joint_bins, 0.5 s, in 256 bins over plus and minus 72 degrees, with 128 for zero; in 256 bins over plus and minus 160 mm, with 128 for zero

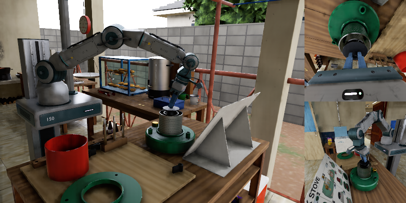R joints -29 58 15 56 -7 86 19, 537 369 1002, -32 -13 -94, 38 -93 0, 15. Torso joints 591. Camera 1156 -418 1279, -67 70 -26, 72 69 2

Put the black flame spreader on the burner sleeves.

128 130 128 129 128 125 128 22 128
